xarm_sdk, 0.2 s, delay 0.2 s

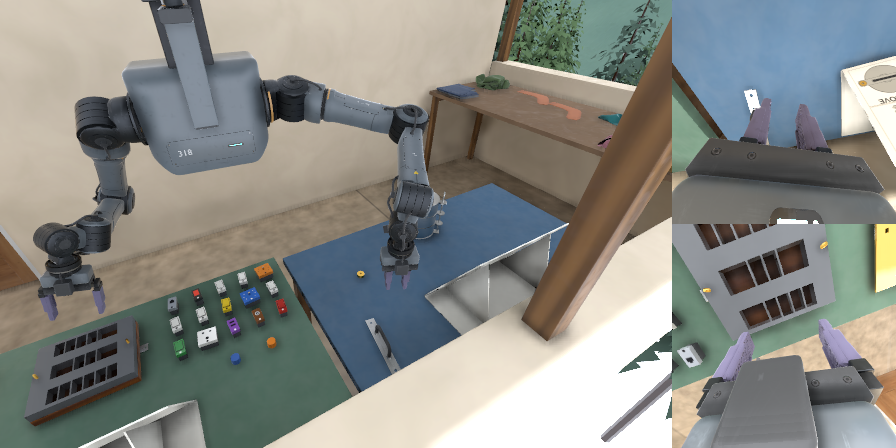R 249 -427 150, 17 -18 -97, -1 -98 18, 94. L 447 402 127, 0 0 -100, 30 95 0, 36. Base. Camera 1008 37 835, -76 26 -60, 34 94 -3
right.set_servo_cartesian([248.9, -426.7, 149.8, 169.6, -9.8, 1.0])
right.set_gripper_position(850)
left.set_servo_cartesian([446.5, 402.3, 127.5, -179.8, -0.2, 162.5])
left.set_gripper_position(329)
base.move(0.0, 0.0, 0.0)

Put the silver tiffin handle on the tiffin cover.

right.set_servo_cartesian([248.9, -426.8, 149.8, 169.7, -9.8, 1.0])
left.set_servo_cartesian([517.5, 341.1, 102.3, -180.0, 0.0, 176.6])
base.move(0.0, 0.1, 0.0)
